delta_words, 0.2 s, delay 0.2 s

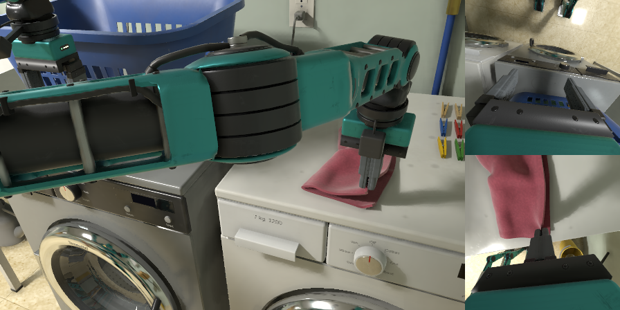R 195 393 528, 1 99 10, 89 4 -46, 2. L -324 272 639, 0 100 0, -91 0 42, 94. Camera 1296, -4 53 85, 100 8 0

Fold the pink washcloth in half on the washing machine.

R right 4 down 7 near 4 ccw 2 close 1 L right 0
